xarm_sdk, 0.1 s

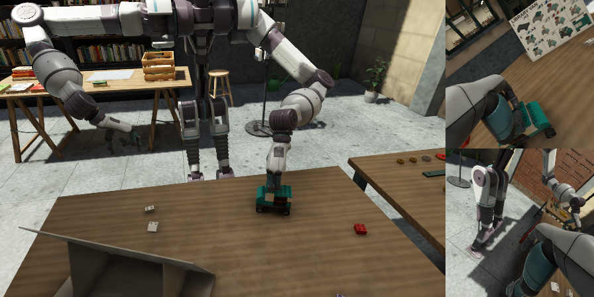R 274 -412 144, 1 0 -100, -2 100 0, 59, tips 21 4 153, 21 112 154, 9 55 92. L 628 110 96, 1 -1 -100, -90 43 -1, 0, tips 25 -49 131, 27 -75 133, 9 -55 93. Base. Camera 1313 -267 723, -83 23 -52, 27 96 -1
right.set_servo_cartesian([273.9, -412.4, 144.5, -180.0, 0.5, -179.0])
right.set_gripper_position(421)
right.move_thumb(21.4, 3.9, 153.0)
right.move_index(20.9, 112.1, 154.3)
right.move_middle(8.7, 54.5, 92.4)
left.set_servo_cartesian([627.6, 110.3, 96.3, -179.3, -0.2, -115.2])
left.set_gripper_position(0)
left.move_thumb(24.6, -49.1, 131.4)
left.move_index(26.9, -74.9, 132.7)
left.move_middle(8.8, -54.8, 93.0)
base.move(0.0, 0.0, 0.0)

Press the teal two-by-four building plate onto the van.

right.set_servo_cartesian([275.8, -412.2, 144.3, -180.0, 0.4, -179.0])
right.set_gripper_position(422)
right.move_index(21.0, 112.2, 154.3)
right.move_middle(8.8, 54.7, 92.1)
left.set_servo_cartesian([626.6, 111.6, 89.3, -180.1, 0.1, -115.2])
left.set_gripper_position(2)
left.move_thumb(23.5, -49.2, 133.4)
left.move_index(25.9, -77.9, 135.6)
left.move_middle(8.8, -54.8, 93.1)
